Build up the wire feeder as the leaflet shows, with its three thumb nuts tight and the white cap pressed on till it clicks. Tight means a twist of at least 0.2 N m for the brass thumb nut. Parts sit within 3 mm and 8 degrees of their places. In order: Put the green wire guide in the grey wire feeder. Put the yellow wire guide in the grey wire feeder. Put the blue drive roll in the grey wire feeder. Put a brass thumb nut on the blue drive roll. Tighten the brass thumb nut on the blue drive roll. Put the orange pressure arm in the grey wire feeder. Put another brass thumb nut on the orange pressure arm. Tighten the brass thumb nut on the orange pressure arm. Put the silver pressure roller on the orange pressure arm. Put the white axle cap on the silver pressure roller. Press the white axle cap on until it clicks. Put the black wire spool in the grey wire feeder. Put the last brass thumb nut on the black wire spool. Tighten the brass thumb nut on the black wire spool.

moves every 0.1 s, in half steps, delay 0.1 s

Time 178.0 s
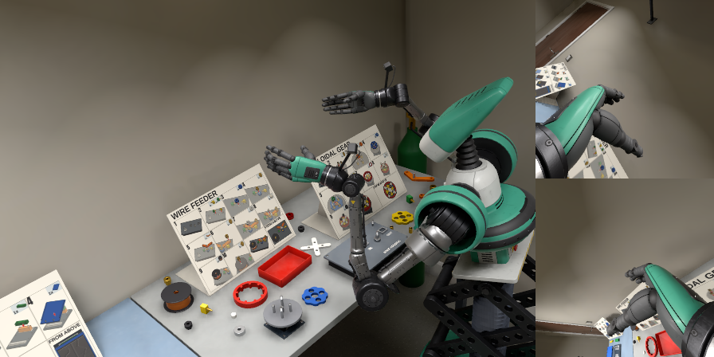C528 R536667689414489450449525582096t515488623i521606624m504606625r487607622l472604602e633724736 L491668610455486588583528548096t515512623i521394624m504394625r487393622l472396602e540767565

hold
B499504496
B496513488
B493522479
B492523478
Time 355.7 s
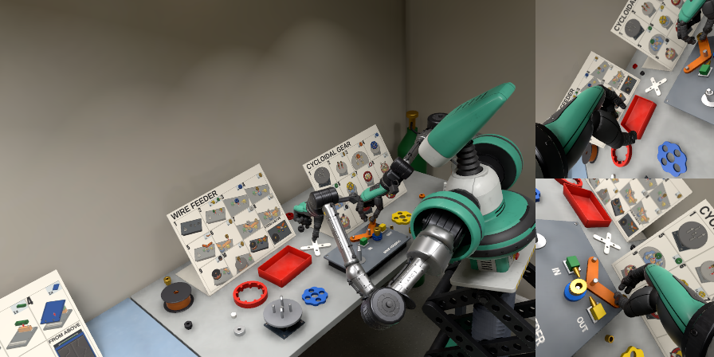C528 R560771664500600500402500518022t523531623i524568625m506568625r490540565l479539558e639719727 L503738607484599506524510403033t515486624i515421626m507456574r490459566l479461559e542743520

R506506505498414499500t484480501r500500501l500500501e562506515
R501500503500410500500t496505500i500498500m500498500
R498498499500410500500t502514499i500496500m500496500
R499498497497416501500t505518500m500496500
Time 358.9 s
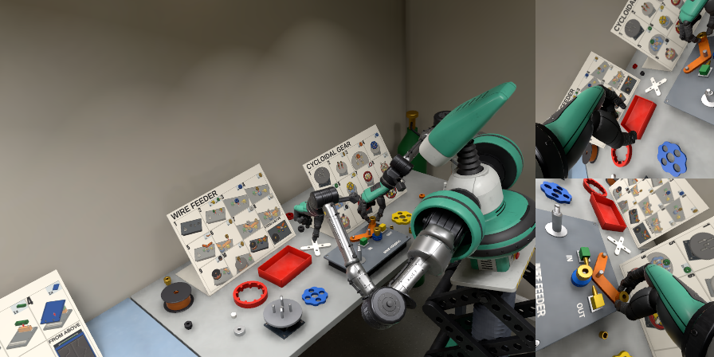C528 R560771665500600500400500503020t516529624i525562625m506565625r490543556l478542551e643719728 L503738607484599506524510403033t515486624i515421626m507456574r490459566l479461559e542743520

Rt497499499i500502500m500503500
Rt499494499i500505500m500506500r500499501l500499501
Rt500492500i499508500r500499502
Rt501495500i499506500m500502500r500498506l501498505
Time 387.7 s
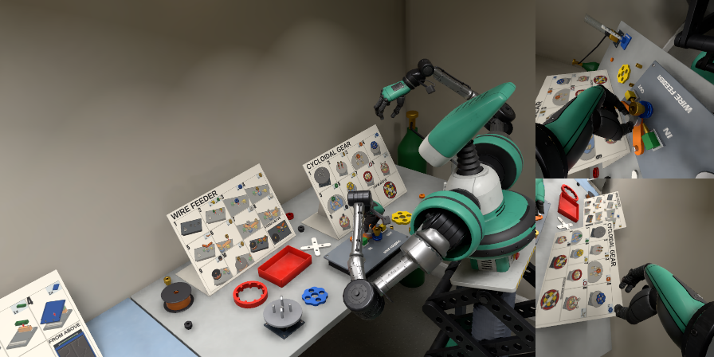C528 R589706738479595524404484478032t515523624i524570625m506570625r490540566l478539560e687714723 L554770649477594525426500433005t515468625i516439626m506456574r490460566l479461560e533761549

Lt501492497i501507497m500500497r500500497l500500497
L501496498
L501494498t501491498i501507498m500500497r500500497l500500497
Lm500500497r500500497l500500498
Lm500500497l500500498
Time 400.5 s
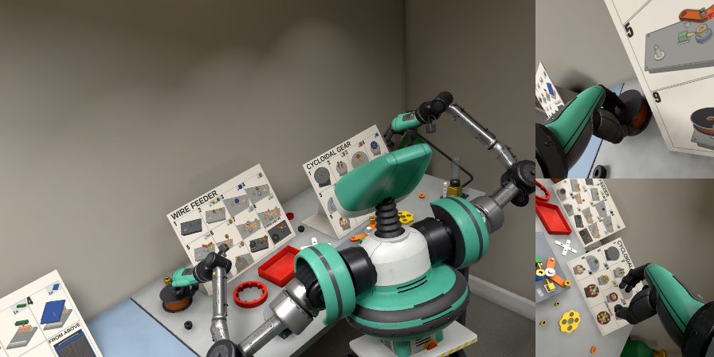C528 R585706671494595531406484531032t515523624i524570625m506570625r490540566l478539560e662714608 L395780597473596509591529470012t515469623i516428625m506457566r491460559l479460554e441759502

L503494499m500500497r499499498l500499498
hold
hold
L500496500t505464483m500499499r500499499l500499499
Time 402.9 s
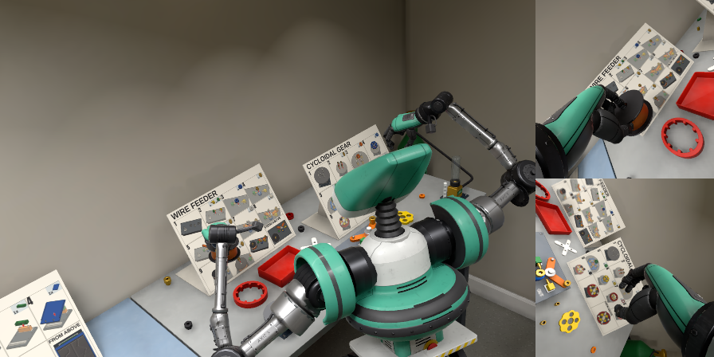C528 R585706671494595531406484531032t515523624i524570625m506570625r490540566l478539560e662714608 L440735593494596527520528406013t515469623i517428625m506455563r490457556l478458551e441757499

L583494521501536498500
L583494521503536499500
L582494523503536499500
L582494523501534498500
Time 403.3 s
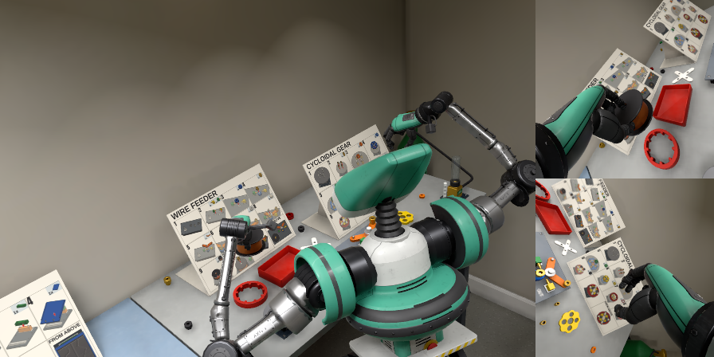C528 R585706671494595531406484531032t515523624i524570625m506570625r490540566l478539560e662714608 L458735598501596528496528404013t518469623i517428625m506455563r490457556l478458551e438752501

L582498523501534498500
L584500524502534496500
L584502524502534496500t503464483i505539483
L582504523502532496500e479412503
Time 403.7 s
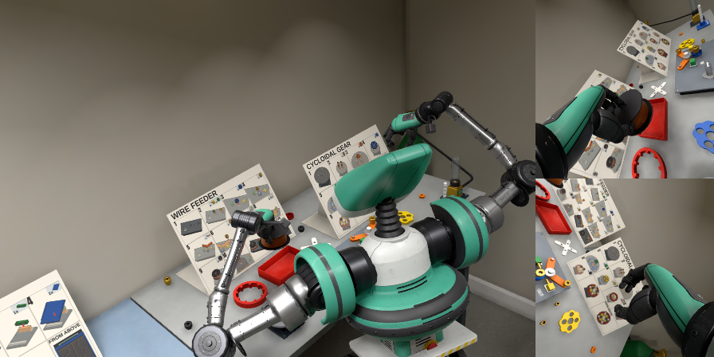C528 R585706671494595531406484531032t515523624i524570625m506570625r490540566l478539560e662714608 L475735603508596526473528408013t519469623i516428625m506455563r490457556l478458551e433740503

L579506521503530499500e483382494
L567506517501526498500e496342480
L557506515502520496500e518332486
L565506518502522496500
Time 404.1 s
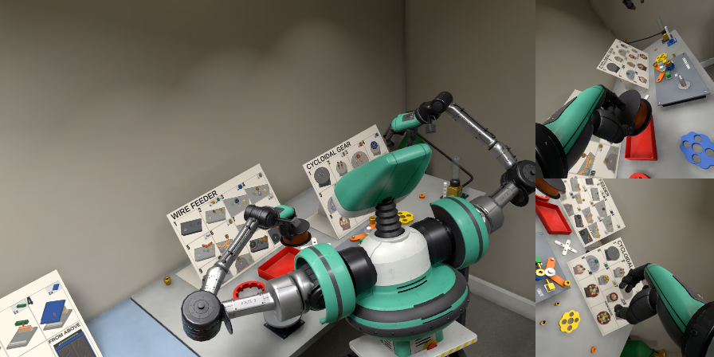C528 R585706671494595531406484531032t515523624i524570625m506570625r490540566l478539560e662714608 L490738606512596524455527415013t519469623i514429625m506455563r490457556l478458551e433708501

L571506519502526496500t501464483
L580508519502532496500
L580508519502532496500
L581508517502532496500
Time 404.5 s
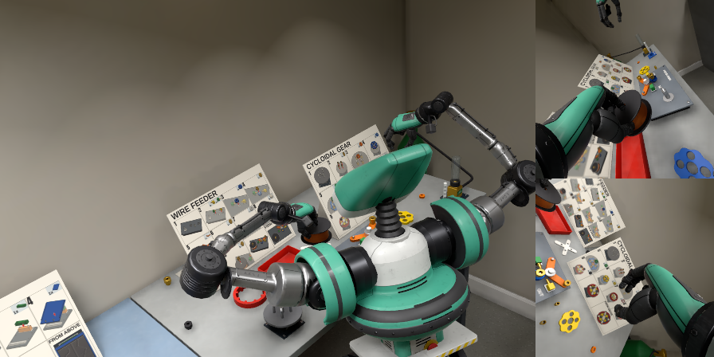C528 R585706671494595531406484531032t515523624i524570625m506570625r490540566l478539560e662714608 L506740610517596521438527426013t517469623i514428625m506455563r490457556l478458551e436689513

L581508516502534496500
L581506513503534495500
L581506513503534495500
L575510510502530496500
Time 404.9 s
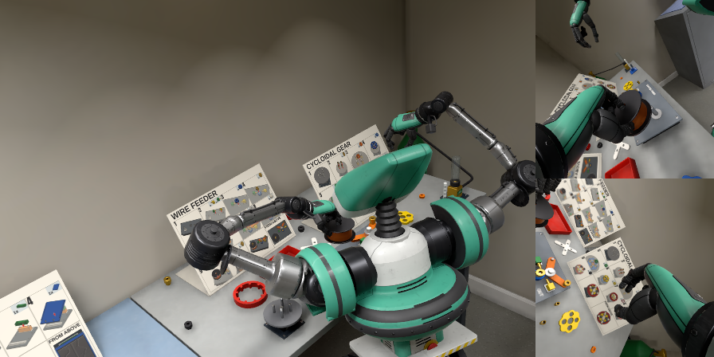C528 R585706671494595531406484531032t515523624i524570625m506570625r490540566l478539560e662714608 L524742613523596516422528444013t517469623i514428625m506455563r490457556l478458551e438686532

L564516509502526496500t501465484i507539483
L541524507502518496500
L518532504
L504528502501502498500
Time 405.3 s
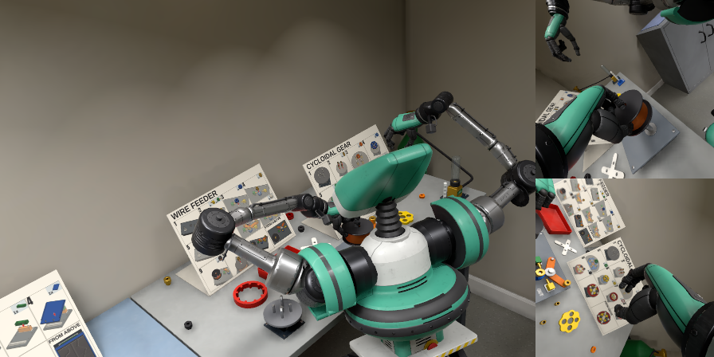C528 R585706671494595531406484531032t515523624i524570625m506570625r490540566l478539560e662714608 L534748614525596513415528455012t514469623i516428625m506455563r490457556l478458551e440688544

L500518500
L500506500
Lt507465484i505540482
L500498500501500498500
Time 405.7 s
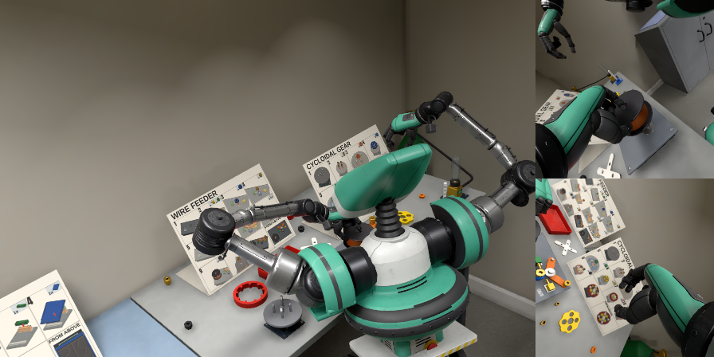C528 R585706671494595531406484531032t515523624i524570625m506570625r490540566l478539560e662714608 L534751615526596513415528456012t513469623i516428625m506455563r490457556l478458551e440689546

hold
L498496499
hold
L501496498501500498500
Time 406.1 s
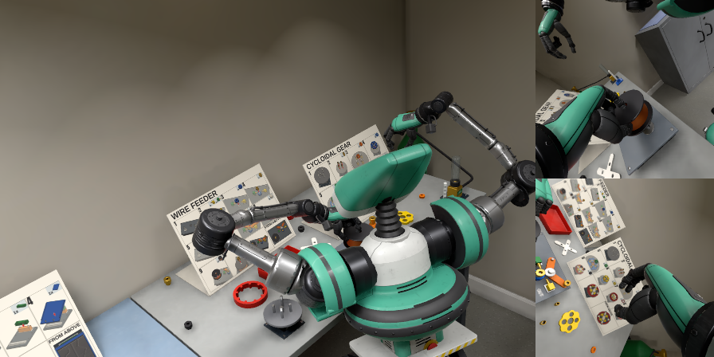C528 R585706671494595531406484531032t515523624i524570625m506570625r490540566l478539560e662714608 L534751615526596513415529456012t513469623i517428625m506455563r490457556l478458551e440689546

L501496498
hold
Lt508465484
hold
L499498497
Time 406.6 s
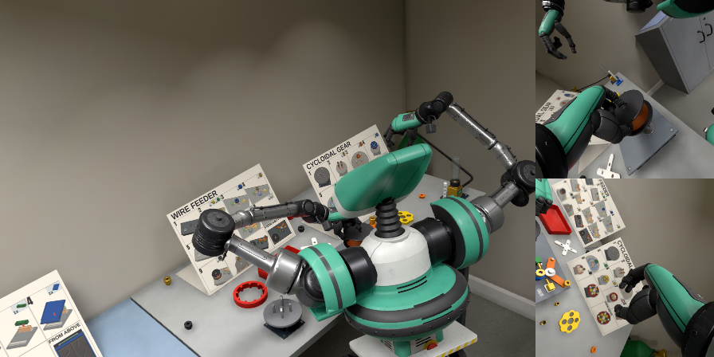C528 R585706671494595531406484531032t515523624i524570625m506570625r490540566l478539560e662714608 L534751615526596513415529456012t515469623i517428625m506455563r490457556l478458551e440689546

hold
hold
hold
L497506501502500496500
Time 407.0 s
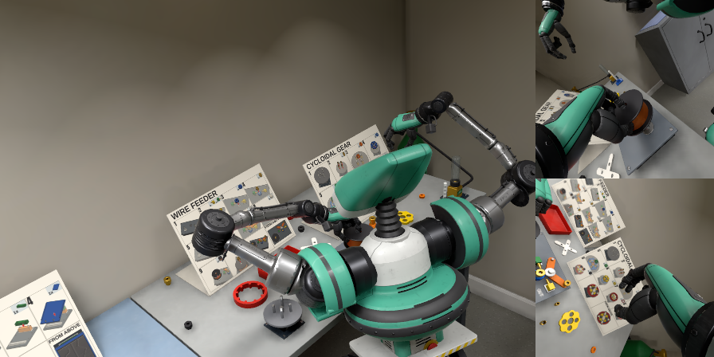C528 R585706671494595531406484531032t515523624i524570625m506570625r490540566l478539560e662714608 L534751614526596513415529456013t516469623i517428625m506455563r490457556l478458551e439690546

L496514503503500495500
L495518502503500495500
L497518501
L501520498
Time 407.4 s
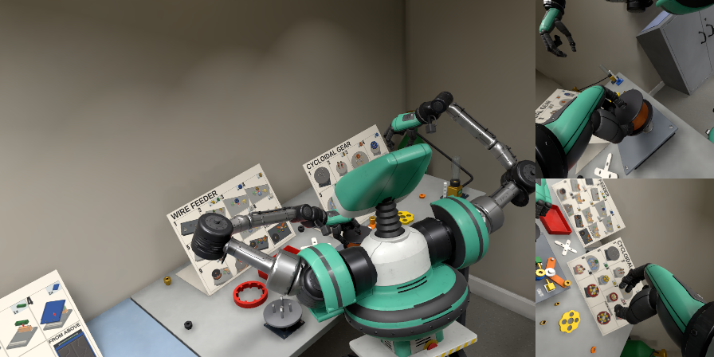C528 R585706671494595531406484531032t515523624i524570625m506570625r490540566l478539560e662714608 L533755615529595514416532456013t516469623i517428625m506455563r490457556l478458551e438693546

L501518498
L501514498
L500508500
hold
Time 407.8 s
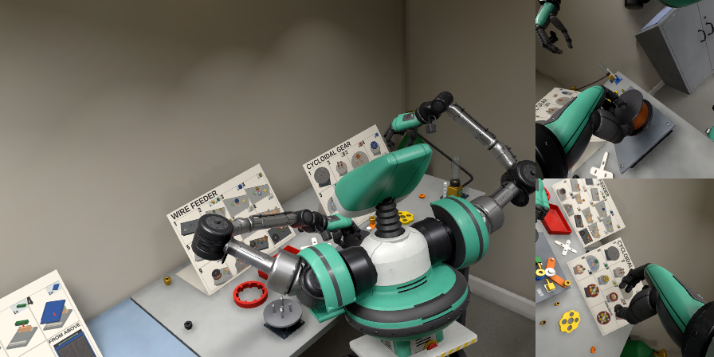C528 R585706671494595531406484531032t515523624i524570625m506570625r490540566l478539560e662714608 L533759615529595514416532456013t516469623i517428625m506455563r490457556l478458551e438694548

L498498499
hold
hold
L501496498
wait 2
L500502500
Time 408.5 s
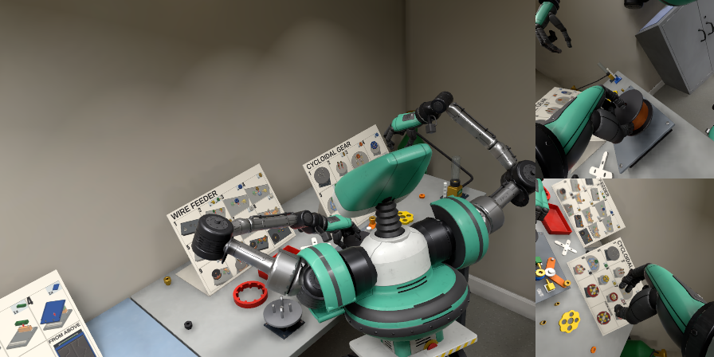C528 R585706671494595531406484531032t515523624i524570625m506570625r490540566l478539560e662714608 L533760615529595514416532456013t516469623i517428625m506455563r490457556l478458551e438694548

L500508500
L501510498
L501508498t504468486i504537484
Lt504476491i503530489m500500499
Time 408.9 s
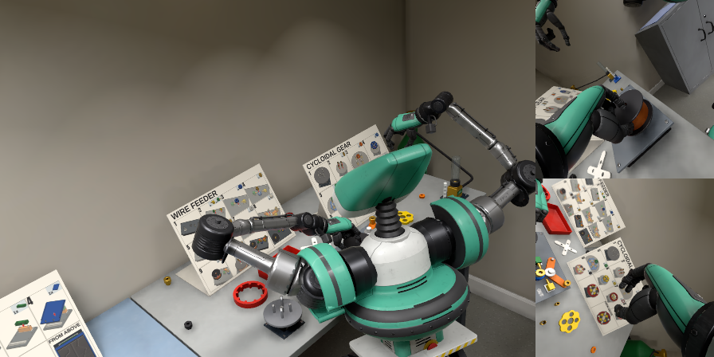C528 R585706671494595531406484531032t515523624i524570625m506570625r490540566l478539560e662714608 L533762615529595514416532456013t516469623i517428625m506455563r490457556l478458551e438695549

L500500500t502484495i501521494
L499496497504500493500t501494499i500507499m501500500
L499492497507500486500t499500500i500499500m500500501
L498488499509500482500t500500499i501499500
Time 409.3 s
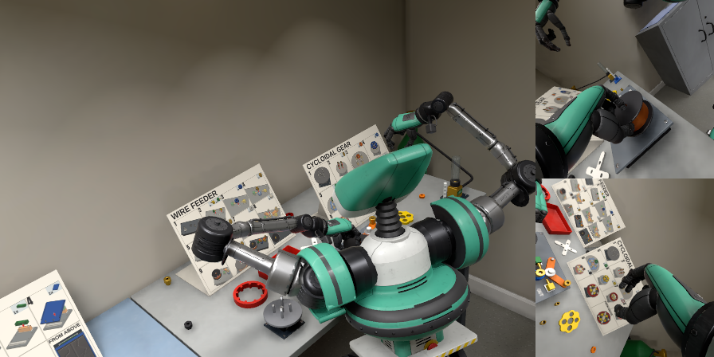C528 R585706671494595531406484531032t515523624i524570625m506570625r490540566l478539560e662714608 L534762615533593516418537457016t516472624i516428625m507455563r490457556l478458551e436699547

L498490499509500482500t500498499
L500492500508500484500t500498499i500498500
L502496501506498487500t500500499i500495500
L504500502504498493500t499508500i499493500m500501505r500502504l501502502
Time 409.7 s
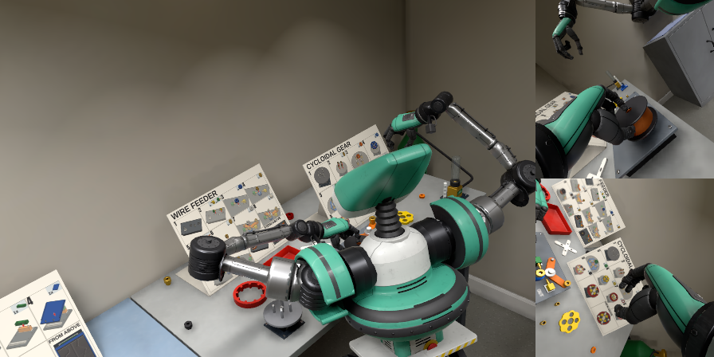C528 R585706671494595531406484531032t515523624i524570625m506570625r490540566l478539560e662714608 L534761615543588522422548459021t516477624i517425625m506455563r490457556l478458551e432709544

L504504500502500496500i499497500m500500506r500501504l501503503
L504508500t499511500i499495500m500500506r500503504l500502505
L505510503i499497500m500500505r500501505
L505512503t500507499i500495500m500501505r500501505
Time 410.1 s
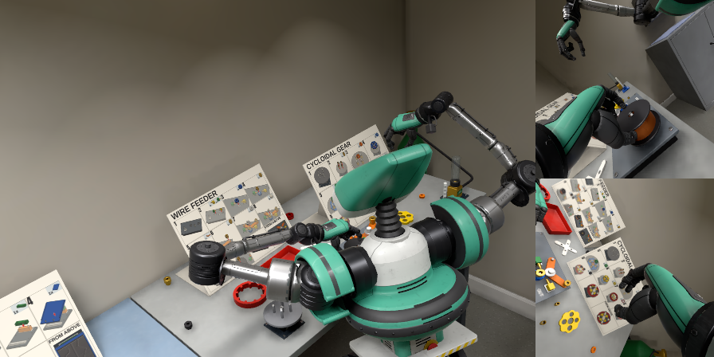C528 R585706671494595531406484531032t515523624i524570625m506570625r490540566l478539560e662714608 L535762616544587522423550460039t515491624i515419625m506456570r490460561l478461556e432712545

L506512501t500503500i500498500r500500504l501500502
L504512500t500501500
L500510500t500498501r500500502l500500502
L491500496t500496500l500500502
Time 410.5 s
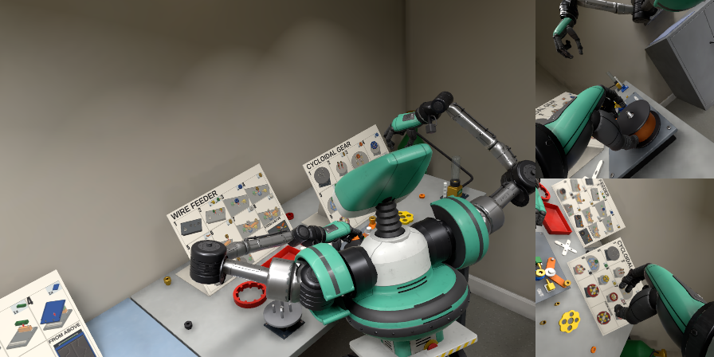C528 R585706671494595531406484531032t515523624i524570625m506570625r490540566l478539560e662714608 L535765616544587522423550459042t515494624i515417625m506456574r490460565l479461558e432713546

L484488492t500496500
L483482489
L487484491
L491492496
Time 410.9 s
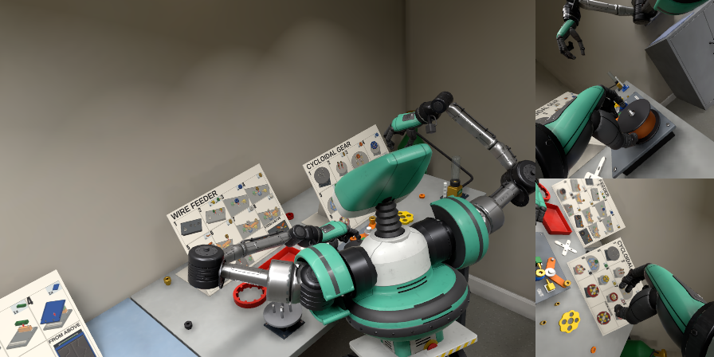C528 R585706671494595531406484531032t515523624i524570625m506570625r490540566l478539560e662714608 L532762614544587522423550459038t515490624i515417625m506456574r490460566l479461559e431713541

hold
L500500500
hold
L501494498
L500474500
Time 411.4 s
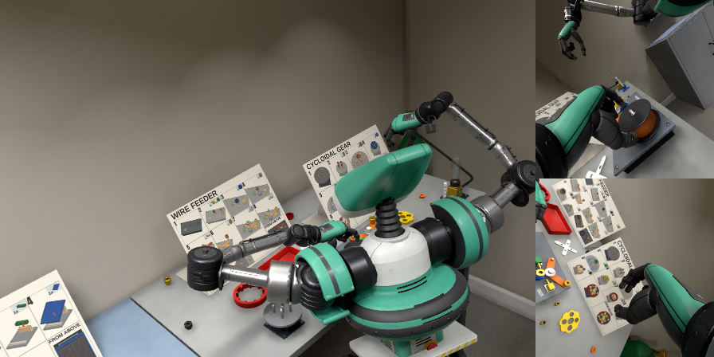C528 R585706671494595531406484531032t515523624i524570625m506570625r490540566l478539560e662714608 L532762614544587522423550459038t515490624i515417625m506456574r490460566l479461559e431713541

L500450500
L500434500
L501430498
L500442500
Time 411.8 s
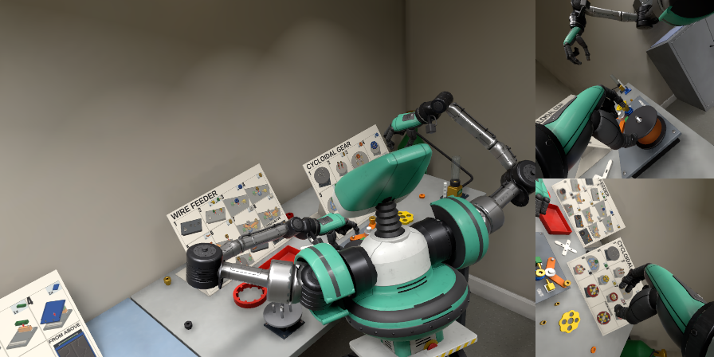C528 R585706671494595531406484531032t515523624i524570625m506570625r490540566l478539560e662714608 L532751614544587522423550459038t515490624i515417625m506456574r490460566l479461559e431708538

L500462500
L500482500
hold
hold
